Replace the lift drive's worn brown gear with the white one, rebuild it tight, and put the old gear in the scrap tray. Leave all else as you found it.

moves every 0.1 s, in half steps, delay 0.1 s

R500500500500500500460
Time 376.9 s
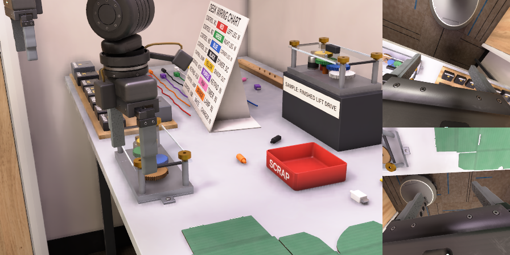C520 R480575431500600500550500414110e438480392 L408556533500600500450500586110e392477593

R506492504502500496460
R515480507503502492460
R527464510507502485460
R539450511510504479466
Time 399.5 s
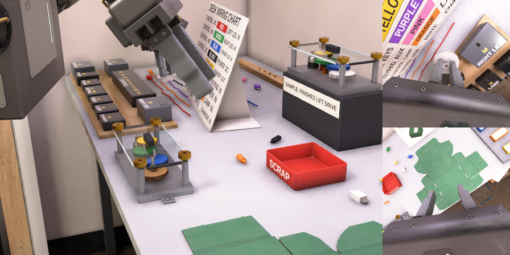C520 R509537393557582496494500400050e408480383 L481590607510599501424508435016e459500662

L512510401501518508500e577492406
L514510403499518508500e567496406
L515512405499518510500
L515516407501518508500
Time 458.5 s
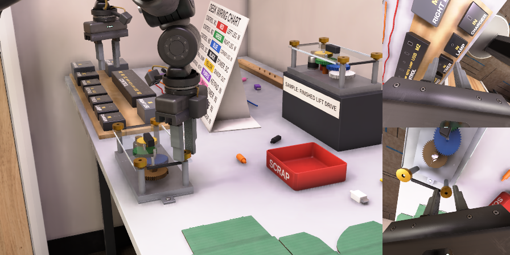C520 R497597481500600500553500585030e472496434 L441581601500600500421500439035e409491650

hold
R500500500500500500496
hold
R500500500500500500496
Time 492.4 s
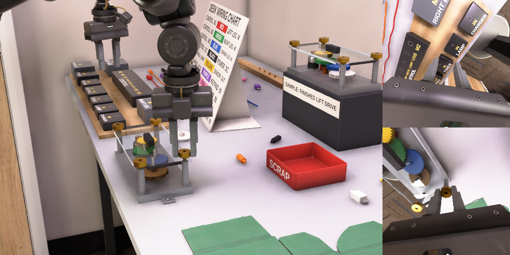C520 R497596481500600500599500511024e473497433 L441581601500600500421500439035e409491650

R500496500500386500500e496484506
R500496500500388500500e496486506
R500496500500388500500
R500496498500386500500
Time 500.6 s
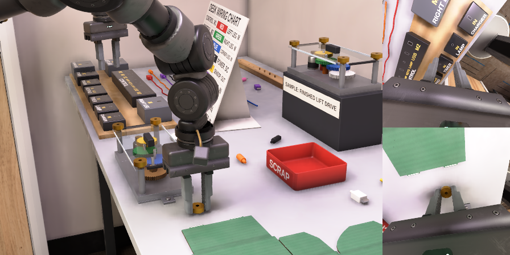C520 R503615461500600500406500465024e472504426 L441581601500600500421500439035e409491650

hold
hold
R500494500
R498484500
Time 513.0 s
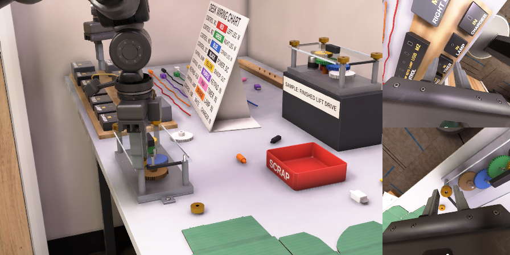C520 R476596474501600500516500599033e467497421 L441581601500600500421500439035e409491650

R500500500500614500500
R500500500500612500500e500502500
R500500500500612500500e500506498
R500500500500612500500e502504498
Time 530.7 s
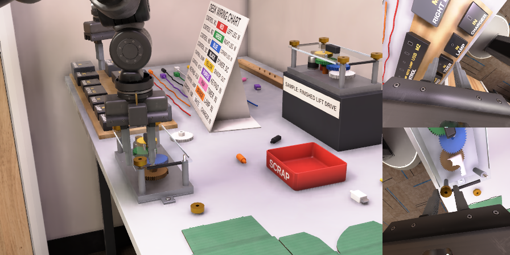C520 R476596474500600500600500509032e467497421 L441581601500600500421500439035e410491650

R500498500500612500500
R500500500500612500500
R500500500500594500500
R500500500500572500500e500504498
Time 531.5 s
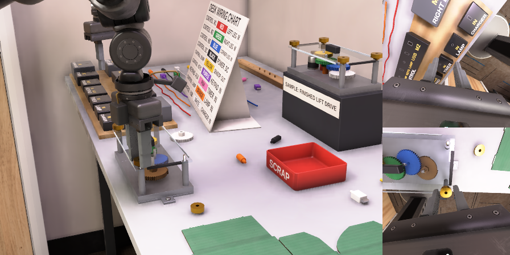C520 R476596473500600500558500418032e467498421 L441581601500600500421500439035e410491650

hold
R500500500
R500500500500500500496
hold
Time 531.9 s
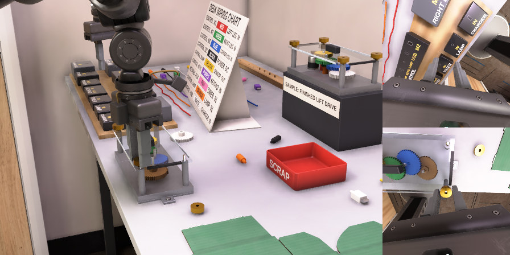C520 R476596474500600500558500418026e467498421 L441581601500600500421500439035e410491650

R500500500500500500496
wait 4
R500498500500478500500
R500498500500450500500
R500496500500422500500
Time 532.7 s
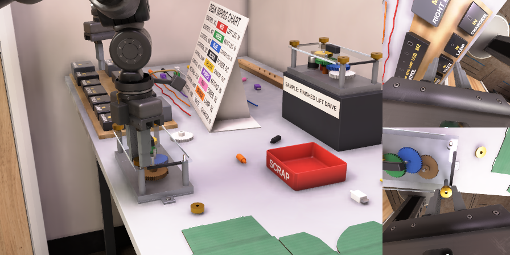C520 R476596474500600500566500425025e467498421 L441581601500600500421500439035e410491650

R500496500500400500500e500500498
R500496500500390500500e500502498
R500496500500388500500e500500498
R500496500500388500500e498498500
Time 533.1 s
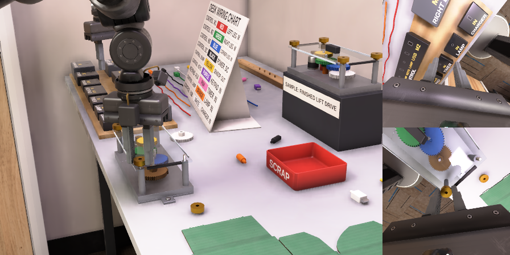C520 R476596474500600500599500485025e467498421 L441581601500600500421500439035e410491650

R500496500500388500500e498498500
R500496500500386500500e498498500
R500496500500386500500e500496502
R500496500500386500500e500496502
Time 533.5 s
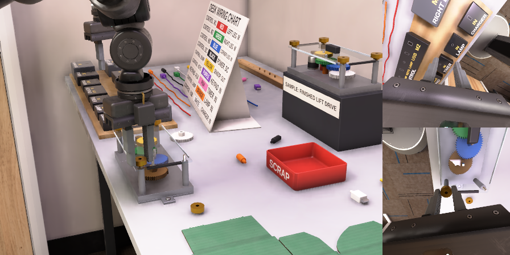C520 R476596474500600500579500561025e467497421 L441581601500600500421500439035e409491650

R500496500500386500500e498496500
R500496500500388500500e498498500
R500496500500386498500e498498500
R500496500500388498500e500496500
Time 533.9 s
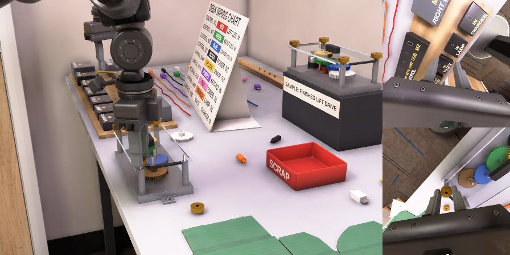C520 R476596474500600500511500599025e467497421 L441581601500600500421500439035e410491650

R500496500500388500500e500496500
R500496500500386500500e498498500
R500496500500386500500e498498500
R500496500500386500500e498498500
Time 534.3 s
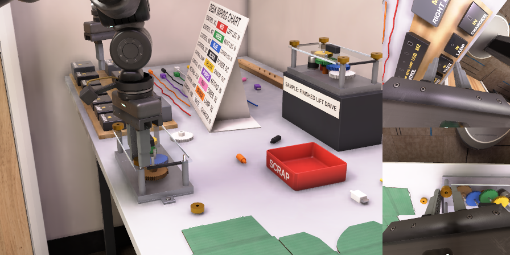C520 R476596474500600500436500577025e467497421 L441581601500600500421500439035e410491650

R502496500500388500500e498498500
R502496500500388500500e498498498
R500496500500388500500e498496498
R502496498500388500500e498496500
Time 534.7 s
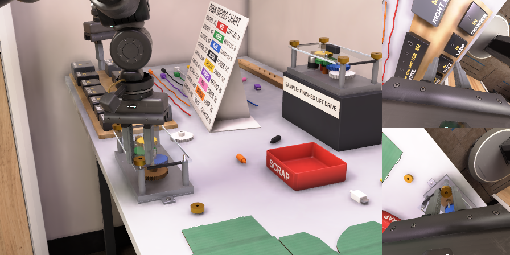C520 R476596474500600500400500506025e467497421 L441581601500600500421500439035e409491650

R502498498500388500500e498496500
R502498500500388500500e500498500
R500498500500390500500e500498500
R500498500500410500500e500498500
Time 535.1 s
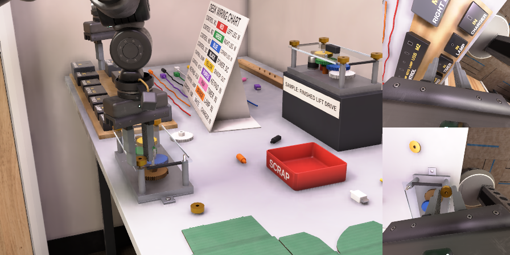C520 R476596474500600500426500433025e467497421 L441581601500600500421500439035e409491650

R500498500500434500500e500498500
R500498500500464500500
hold
R500498500500498500500
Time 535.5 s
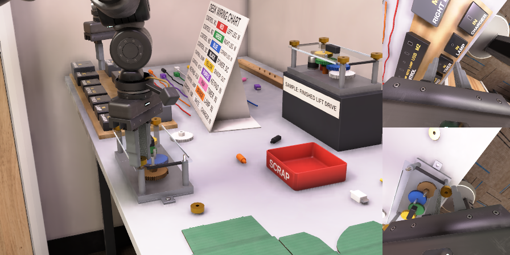C520 R476596474500600500458500409025e467496421 L441581601500600500421500439035e410491650

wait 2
R500498500500500500515
R500498500500500500507
hold
R500498500500500500496
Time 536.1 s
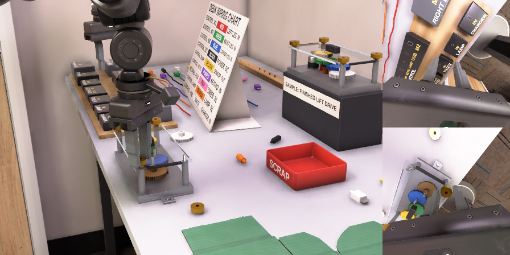C520 R476596474500600500458500409038e467496421 L441581601500600500421500439035e410491650

hold
hold
R500500500500512500500
R500500500500534500500
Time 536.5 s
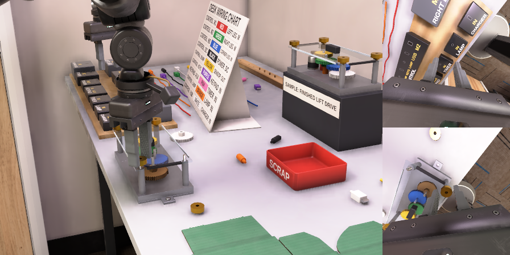C520 R476596474500600500459500409034e467496421 L441581601500600500421500439035e410491650

R500500500500562500500
R498500500500588500503
R498500500500606500500e500504500
R500500500500612500500e500506498
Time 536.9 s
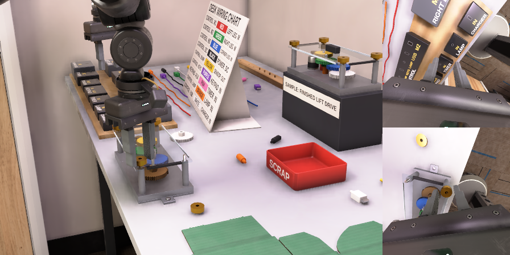C520 R476596474500600500426500433034e467496421 L441581601500600500421500439035e410491650

R500500500500612500496e500504498
R500500500500612498500e500502500
R500500500500614498500e502502500
R500500500500614500500e500502500
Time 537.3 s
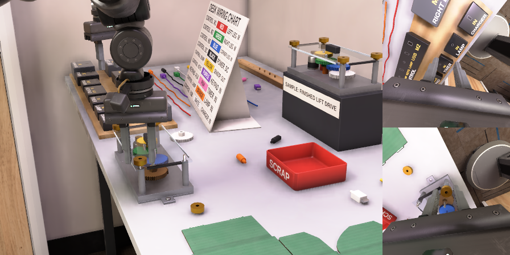C520 R476596474500600500400500506033e467496421 L441581601500600500421500439035e409491650

R500500500500614500500
R500500500500612500500
R500498500500612500500e502502500
R498500500500614500500e502504498
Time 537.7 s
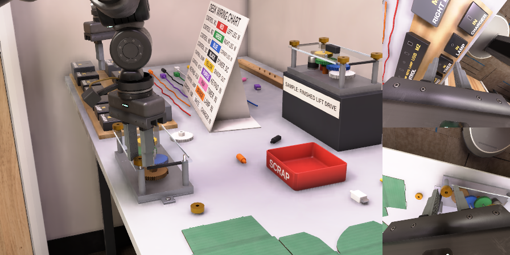C520 R476596474500600500435500576033e467496421 L441581601500600500421500439035e409491650

R500500500500614500500e502504498
R500500500500612500500e500502500
R500500500500614500500e500502500
R498502500500612500500e500502500
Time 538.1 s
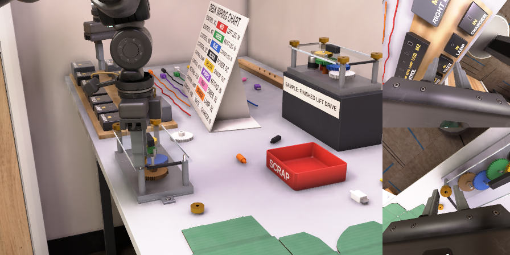C520 R476596474500600500521500598033e467497421 L441581601500600500421500439035e410491650

R498500500500612500500
R500500500500612500500
R500500500500612500500e502502500
R500500500500612500500e502504498
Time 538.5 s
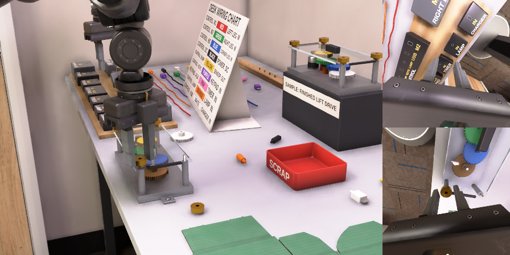C520 R476596474500600500579500561033e467497421 L441581601500600500421500439035e409491650

R500500500500614500500e500504498
R500500500500614500500e500502500
R500498500500612500500
R500500500500612500500
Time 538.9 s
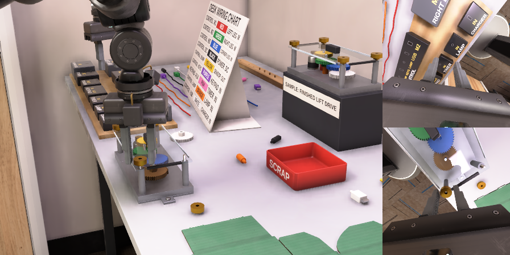C520 R476596474500600500597500475033e467497421 L441581601500600500421500439035e410491650

R500500500500600500500e500504498
R500500500500578500500
R498500500500550500500
R498500500500522500500
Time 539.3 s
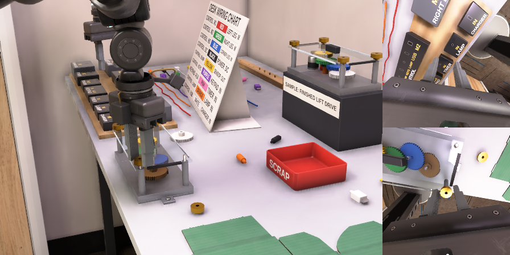C520 R476596474500600500562500422033e467498421 L441581601500600500421500439035e409491650

R498500500500506500500
R500500500
R500500500500500500496
hold
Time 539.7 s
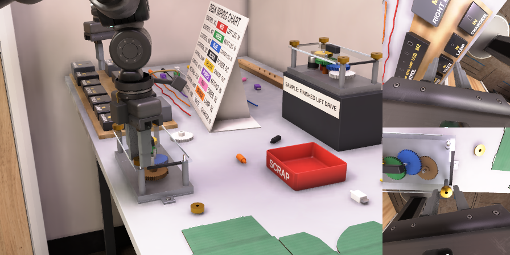C520 R476596474500600500558500418033e467498421 L441581601500600500421500439035e409491650

hold
R500500500500500500496
hold
R500500500500500500496
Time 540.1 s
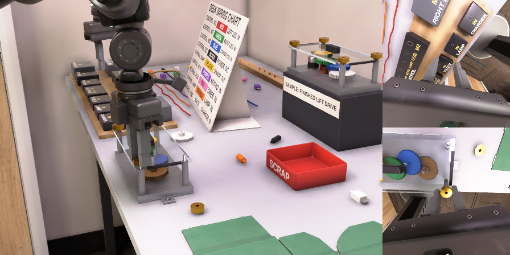C520 R476596474500600500558500418026e467498421 L441581601500600500421500439035e409491650

hold
R500500500500500500496
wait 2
R500498500500476500500
R500496500500450500500
R500496500500422500500
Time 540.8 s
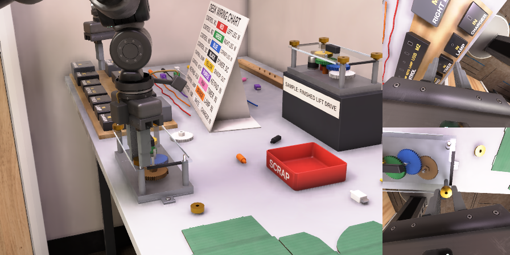C520 R476596474500600500562500422025e467497421 L441581601500600500421500439035e409491650

R500496500500402500500e500500498
R500496500500392500500e500502498
R502496500500388500500e500500498
R502496500500388500500e500498500
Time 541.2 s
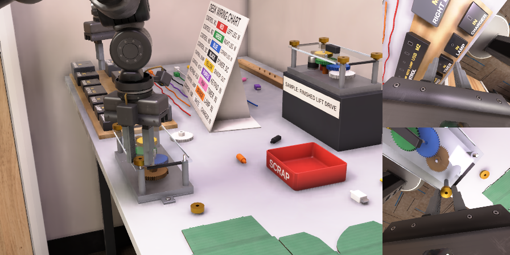C520 R476596474500600500597500475025e467497421 L441581601500600500421500439035e409491650

R502496500500386500500e498498500
R502496500500386500500e498496500
R502496500500388498500e498496500
R502496500500386498500e498496500
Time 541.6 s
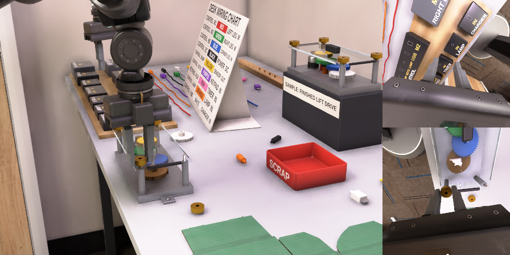C520 R476596474499600500585501552025e467497421 L441581601500600500421500439035e409491650

R502496500500386498500e498496498
R502496500500388500500e498496498
R502496500500388500500e500496498
R502496500500388500500e500498498
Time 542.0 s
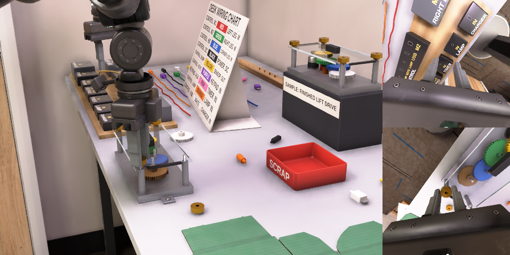C520 R476596474500600500520500598025e467497421 L441581601500600500421500439035e409491650

R502496500500388498500
R500496500500386498500
R500496500500388500500
R500496500500388500500e498500496
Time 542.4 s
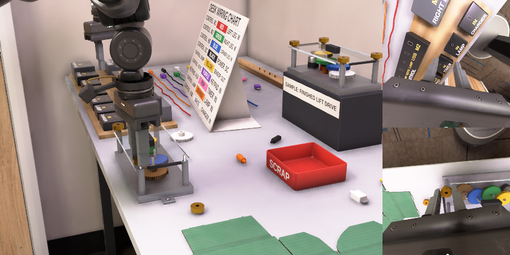C520 R476596474500600500444501583025e467496421 L441581601500600500421500439035e410491650

R502496500500386500500e498502496
R502496500500386500500e498500496
R502496500500388500500e498498498
R502496500500388500500e498496498
